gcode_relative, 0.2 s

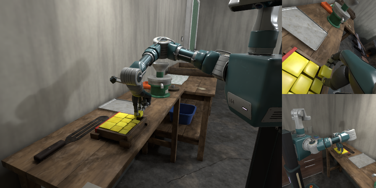R 441 -227 83, 0 0 -100, -47 -88 0, 31, tips 15 22 125, 24 68 126, 7 69 125, -10 41 61, -22 40 55. Base. Camera 479 551 418, -6 -95 -30, -100 6 0

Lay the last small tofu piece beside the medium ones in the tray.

G91 G1 X0.1 Y0.7 Z-0.5 A0.0 B0.0 C-0.1 S16.2
